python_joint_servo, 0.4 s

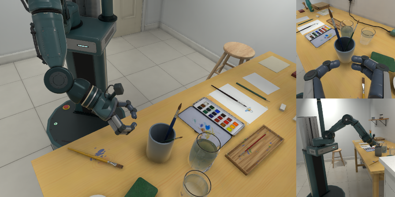R joints -15 -14 49 97 91 50 -48, 502 400 139, -4 85 -53, 100 4 0, 22, tips 0 -19 108, 10 18 109, -10 18 109. Torso joints 630. Camera 879 453 582, -74 -5 -67, -15 99 9
arm.servo_j([-0.259, -0.238, 0.850, 1.684, 1.580, 0.870, -0.838])
arm.gripper.move(0.022)
arm.move_thumb(0.000, -0.019, 0.108)
arm.move_index(0.010, 0.018, 0.109)
arm.move_middle(-0.010, 0.018, 0.109)
torso.move(0.630)

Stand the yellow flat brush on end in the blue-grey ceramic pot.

arm.servo_j([-0.253, -0.145, 0.851, 1.469, 0.888, 0.817, -0.147])
arm.move_index(0.010, 0.017, 0.109)
